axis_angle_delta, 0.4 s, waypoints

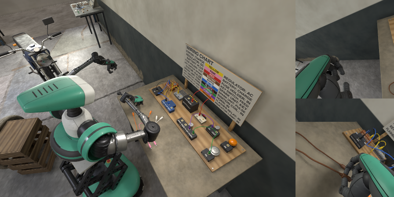R 501 25 27, 4 -3 -100, 100 4 4, 0, tips 17 37 105, 19 57 107, 6 44 64, -10 41 57, -21 40 52. L 530 328 222, 2 -8 -100, -96 -26 0, 10, tips 17 -29 106, 18 -65 107, 6 -43 74, -10 -40 66, -21 -39 59. Base. Camera 0 -680 984, 46 52 -72, 69 -72 -8

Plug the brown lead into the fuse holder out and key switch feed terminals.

right position: 1.2 -0.7 6.5; rotation: -0.11 -0.87 0.49 19.8; gripper: 0.0; thumb: 0.2 1.5 -0.9; index: 0.3 -1.6 -1.0; middle: 0.0 0.1 -0.2; ring: -0.1 0.2 -0.1; little: 0.0 0.1 -0.1
left position: 0.0 0.0 0.0; gripper: 1.0; thumb: 0.0 0.1 0.0; index: 0.0 -0.1 0.1; middle: 0.0 0.0 0.0; ring: 0.0 -0.1 -0.1; little: 0.0 0.0 -0.1
base: 0.0 0.0 0.0
